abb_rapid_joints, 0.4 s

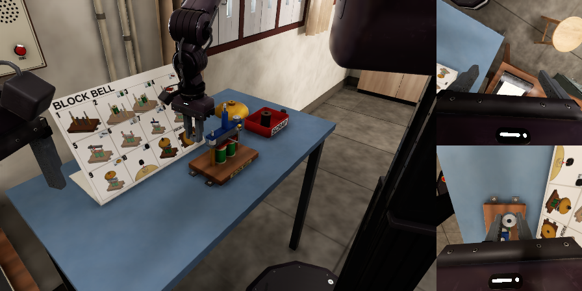R joints 95 9 -130 92 -51 3 -80, 440 -39 975, 1 0 -100, 95 -30 1, 25. L joints -32 125 11 100 -60 24 120, 451 441 1158, 0 0 -100, 0 100 0, 110. Torso joints 921. Base. Camera 180 572 1382, 25 -79 -56, -96 -29 0
T_ROB_R: MoveAbsJ [95.4,9.0,-129.5,92.4,-51.1,3.3,-79.6], vmax, fine, tool0;
T_ROB_R: g_MoveTo 24.6;
T_ROB_L: MoveAbsJ [-31.5,124.6,11.3,100.2,-60.0,24.2,120.0], vmax, fine, tool0;
T_ROB_L: g_MoveTo 110.0;
Set_torso [920.7];
Set_base [0.0,0.0,0.0];

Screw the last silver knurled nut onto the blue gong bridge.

T_ROB_R: MoveAbsJ [101.6,18.3,-129.6,106.1,-52.7,1.0,-124.6], vmax, fine, tool0;
T_ROB_R: g_MoveTo 15.5;
T_ROB_L: MoveAbsJ [-31.5,124.7,11.3,100.1,-60.0,24.3,119.9], vmax, fine, tool0;
Set_torso [919.8];
Set_base [0.0,0.1,0.0];
